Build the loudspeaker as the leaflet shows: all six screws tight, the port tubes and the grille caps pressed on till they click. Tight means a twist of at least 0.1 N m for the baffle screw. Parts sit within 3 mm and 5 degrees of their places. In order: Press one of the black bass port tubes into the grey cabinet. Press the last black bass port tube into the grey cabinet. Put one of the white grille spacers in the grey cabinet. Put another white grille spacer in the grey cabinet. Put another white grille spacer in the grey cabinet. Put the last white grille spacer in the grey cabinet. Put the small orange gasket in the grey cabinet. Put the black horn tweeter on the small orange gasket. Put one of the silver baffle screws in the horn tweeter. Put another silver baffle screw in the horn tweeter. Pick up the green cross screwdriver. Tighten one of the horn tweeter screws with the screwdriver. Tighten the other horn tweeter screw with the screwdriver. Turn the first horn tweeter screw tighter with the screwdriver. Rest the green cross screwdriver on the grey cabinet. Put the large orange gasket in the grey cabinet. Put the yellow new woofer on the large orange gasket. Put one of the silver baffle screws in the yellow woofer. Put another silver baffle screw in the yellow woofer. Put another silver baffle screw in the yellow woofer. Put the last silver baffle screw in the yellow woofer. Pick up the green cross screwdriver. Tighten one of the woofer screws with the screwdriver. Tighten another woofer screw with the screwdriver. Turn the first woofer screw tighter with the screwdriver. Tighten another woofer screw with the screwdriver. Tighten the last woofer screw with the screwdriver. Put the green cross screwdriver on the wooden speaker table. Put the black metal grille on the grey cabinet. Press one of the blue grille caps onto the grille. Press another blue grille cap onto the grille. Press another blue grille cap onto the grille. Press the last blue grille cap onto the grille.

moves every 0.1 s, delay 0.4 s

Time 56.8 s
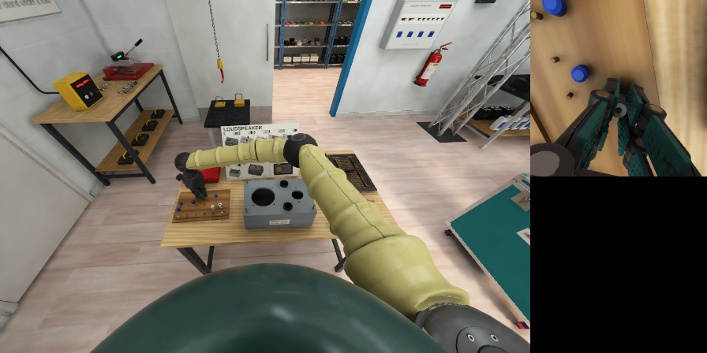C548 R418687388500600500542500591011e532597369 E495548

R535475491e540485507
R544474489e546479507
R549473487e550480505
R550472486e551480503
R550472487e552480500
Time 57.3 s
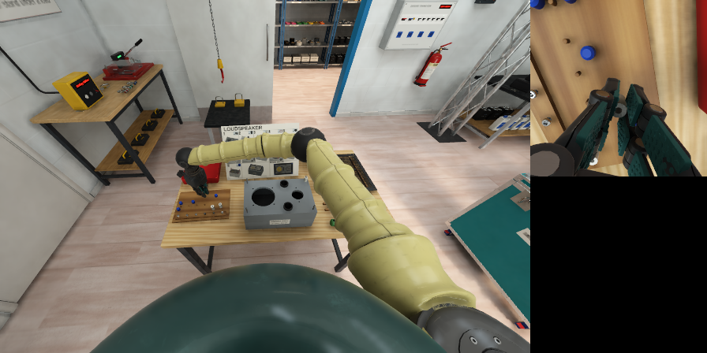C548 R424678386500600501542500591011e539593370 E495548

R550472487e551482497
R550471488e551480495
R550474486e550482493
R551476486
R553479487e551484487
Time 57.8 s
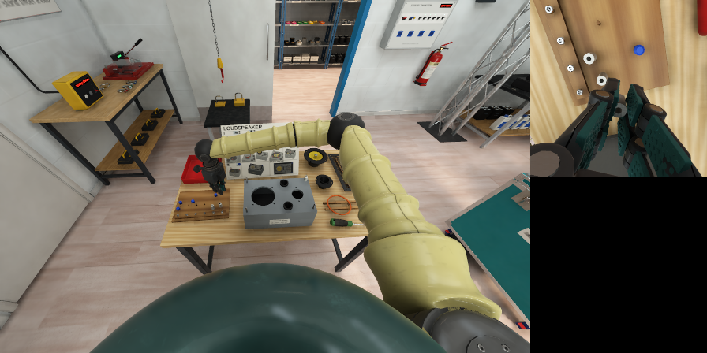C548 R450663379499600501542500591011e565582372 E495548

R555488484e554493483
R556491484e555495481
R556493485e553495478
R555492486e553493475
R556496484e555496471
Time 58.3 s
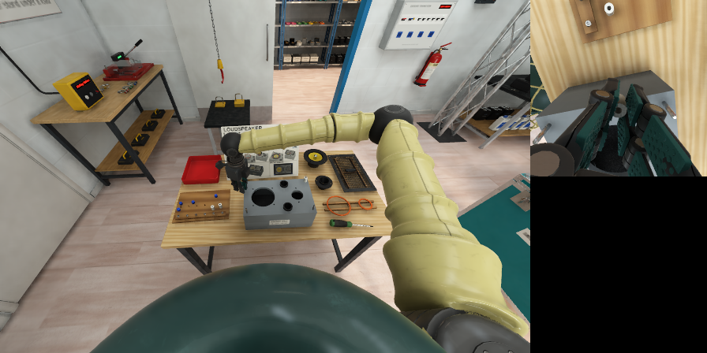C548 R478651372499600501542500591011e593572368 E495548

R557493485e555497467
R557494485e553497464
R557494485e553496460
R556493485e550497457
R556493484e551500452
